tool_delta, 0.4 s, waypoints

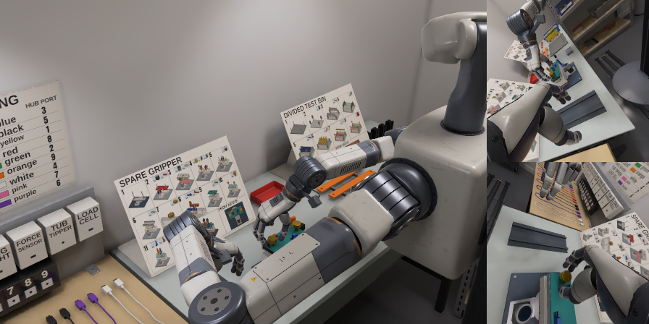R 84 933 1196, 1 100 1, -97 2 -22, 35, tips 14 22 124, 24 72 126, 6 71 125, -10 40 66, -22 39 59. L -44 891 985, 0 100 0, -66 0 -75, 67, tips 15 -6 124, 24 -88 126, 7 -88 126, -10 -40 66, -22 -39 59. Base. Camera 1059, 0 50 87, 100 0 0

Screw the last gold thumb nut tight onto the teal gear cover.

R500501499498500433501t500500500i500500500m500501500r500500500l500500500 L500500500500500500501t500500500i500500500m500500500r500500500l500500500 B500500500
